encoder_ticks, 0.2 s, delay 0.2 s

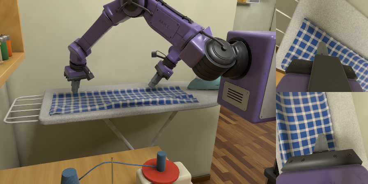R joints 67 -13 113 63 32 81 -46, 527 247 927, 23 52 -82, 97 -7 23, 0. L joints 138 33 -25 76 15 -37 -16, 544 619 923, 35 13 -93, 35 -94 0, 0. Torso joints 726. Camera -472 647 1256, 90 -30 -32, -30 -95 3
2807,1902,3335,2764,2415,2966,1528,0,3616,2429,1760,2912,2217,1627,1869,0,726

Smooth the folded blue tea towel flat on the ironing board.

2766,1884,3337,2720,2411,2881,1527,0,3561,2439,1793,2894,2216,1661,1862,0,726
